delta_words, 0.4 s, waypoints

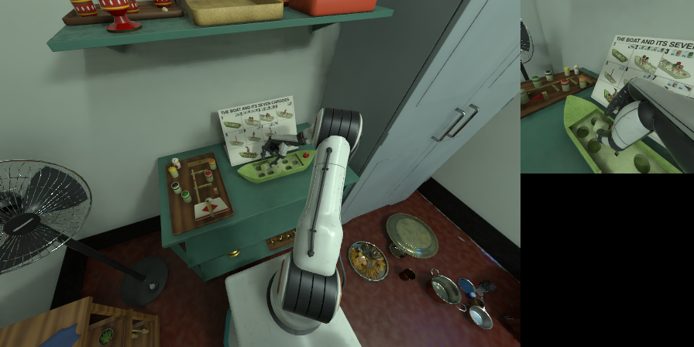R 40 711 698, -47 83 -29, -71 -16 68, 21, tips 21 37 177, 22 96 178, 9 62 105, -14 57 94, -30 56 85. Base. Camera 788, 0 76 65, 100 0 0

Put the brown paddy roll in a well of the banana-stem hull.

R left 7 down 33 near 4 open 1t500500500i500500500m500500500r500500500l500500500 B500500500
